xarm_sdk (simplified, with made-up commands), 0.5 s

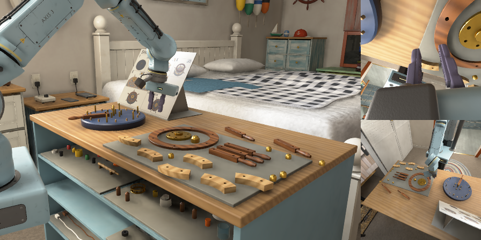R 578 197 99, -14 10 -98, 65 -74 -17, 26. Base. Camera 95 -767 332, 51 82 -25, 85 -53 1
arm.set_servo_cartesian([577.8, 196.8, 99.0, -170.1, 2.2, 41.8])
arm.set_gripper_position(303)
base.move(0.0, 0.0, 0.0)

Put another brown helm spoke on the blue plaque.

arm.set_servo_cartesian([630.9, 59.0, 97.2, -174.7, -1.3, 69.6])
base.move(0.1, 0.0, 0.0)
